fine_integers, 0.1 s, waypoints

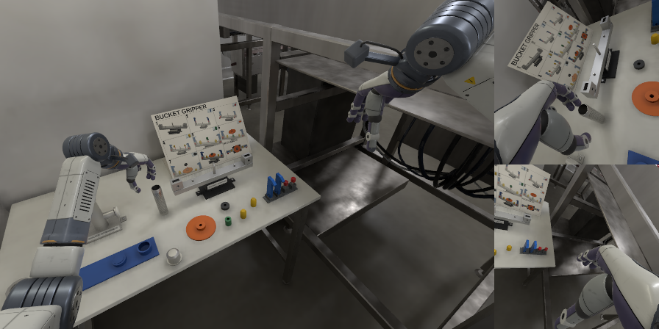R 581 -212 1289, 0 0 -100, 100 0 0, 96, tips 15 -12 123, 21 106 124, 4 106 125, -13 107 122, -28 104 102. L 659 366 1032, -1 0 -100, -97 25 1, 48, tips 16 -17 124, 23 -80 125, 6 -80 125, -10 -40 65, -21 -39 59. Base. Camera 135 5 1538, 78 5 -62, 6 -100 0
58062,-21156,128899,22206,22204,-4,9600,1494,-1202,12307,2111,10564,12424,395,10632,12533,-1254,10667,12163,-2815,10435,10223,65917,36561,103238,19154,-24782,-89,4845,1562,-1656,12407,2306,-7991,12513,581,-8011,12484,-969,-4039,6529,-2099,-3937,5904,0,0,0

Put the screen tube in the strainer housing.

58114,-21170,128805,22214,22217,-1,9600,1492,-1200,12307,2112,10562,12425,393,10631,12533,-1256,10666,12164,-2816,10434,10224,68668,36579,102690,18570,-25331,-27,4790,1536,-1570,12432,2338,-7822,12545,584,-7811,12536,-972,-4041,6443,-2143,-3936,5955,1,-2,-3
